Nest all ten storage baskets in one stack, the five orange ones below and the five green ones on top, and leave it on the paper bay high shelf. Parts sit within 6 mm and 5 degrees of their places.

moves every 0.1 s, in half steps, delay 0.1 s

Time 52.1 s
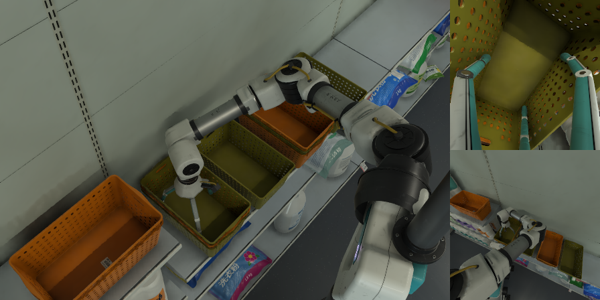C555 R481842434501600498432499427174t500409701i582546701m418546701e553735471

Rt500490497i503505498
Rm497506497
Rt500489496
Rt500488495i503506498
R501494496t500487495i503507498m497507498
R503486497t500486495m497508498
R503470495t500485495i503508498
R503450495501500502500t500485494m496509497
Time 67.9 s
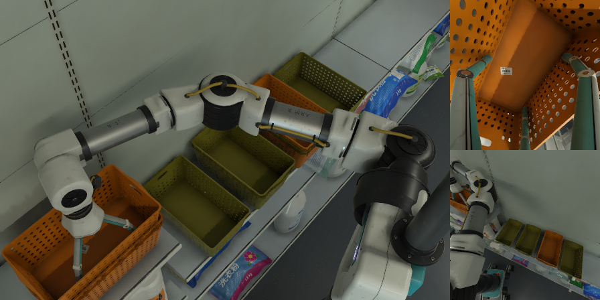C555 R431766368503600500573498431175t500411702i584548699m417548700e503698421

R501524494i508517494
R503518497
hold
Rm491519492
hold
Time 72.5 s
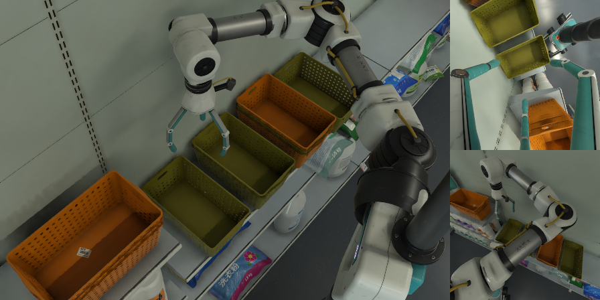C555 R490753440501600498488498401127t500430700i560535700m439535700e565695481

R570556574500520498500e602522522
R570554575500520498500
R569554579502518500500
R570554580502518500500
R570552582502518500500
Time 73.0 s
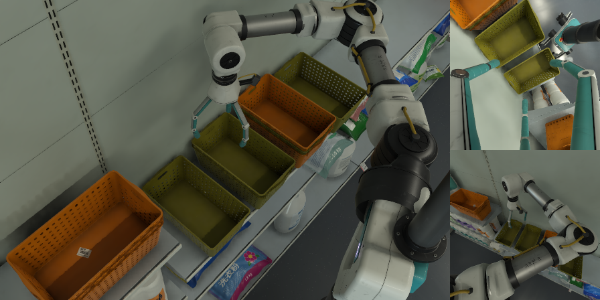C555 R505766457501600498474499403127t500430700i560535700m439535700e587700486

R570550580500520500500
R569550579500520498500
R569552577500520500500
R571552578500518500500
R571552578502518500500
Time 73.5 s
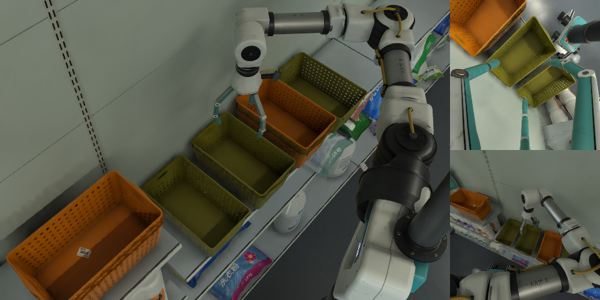C555 R520778476501600498460498408127t500430700i560535700m439535700e607703485

R569550577502520500500
R567550577502520500500
R565552576500520500500
R566552575500518498500
R566550575500518500500
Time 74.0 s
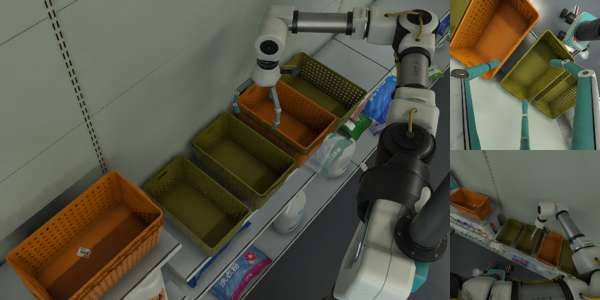C555 R535790494501600498447498415127t500430700i560535700m439535700e622704482

R565550576502520500500e538506487
R567552577502520500500
R564558572502518500500
R558566562502514500500
R545576549502512500500
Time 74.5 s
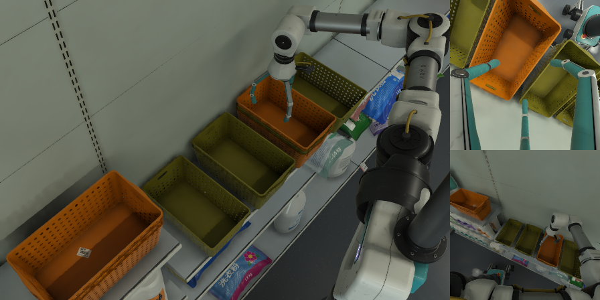C555 R550802511501600497435498424127t500430700i560535700m439535700e630704479

R534586536502510500500
R519592521
R510594509
R504594501
R502592499
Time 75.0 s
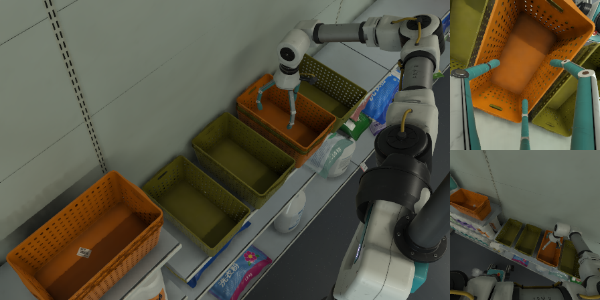C555 R556822518501600498432499427127t500430700i560535700m439535700e627707481

R503586497e453522513
R503578497
R501560496
R501544494
R501524494
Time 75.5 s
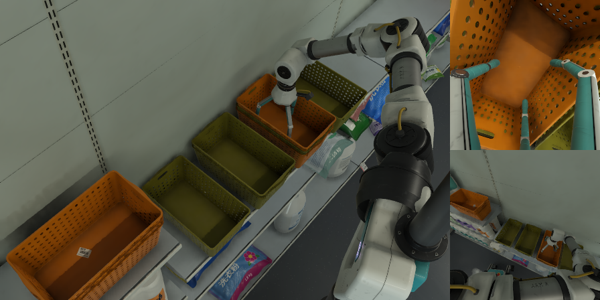C555 R556840518501600498432499427127t500430700i560535700m439535700e619711483

R501510494
hold
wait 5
R499494496
hold
hold
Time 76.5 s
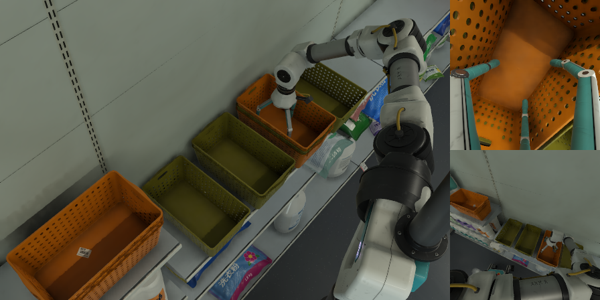C555 R556843518500600498432499427127t500430700i560535700m439535700e617713483

hold
Rt500497500i503502500m497502500
Rt500491500i508505500m492504500
Rt500487500i512507500m488507500
Rt500484500i514508500m486508500
Rt500484500i514508500m486508500
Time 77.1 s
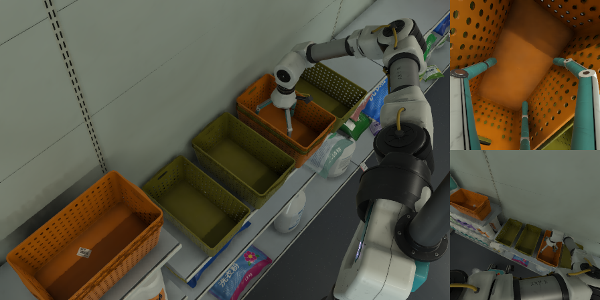C555 R556842518500600498432499427146t500420700i569540700m431540700e617712483

Rt500489500i510506500
Rm496503500
Rt500494499i503503499m497504499
Rt500493498i503504498m497504498
Rt500492497i503505498m497505498
Rt500491497i503505498m496505498
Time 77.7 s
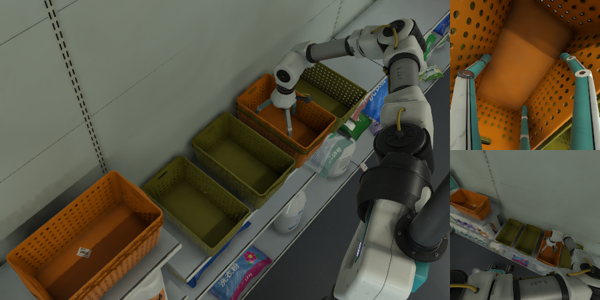C555 R555842518500600498432499427173t500408702i582545701m418545701e617712483

Rt500490496i504506498m496506498
Rt500489495i504507497
Rt500488495m496507497
Rt500487495i504508497m496508497
R503490495t500486495i505508497
R503478495i505509497m495509497
R504460493t500485495
R504442491t500484494i505510496m495510496
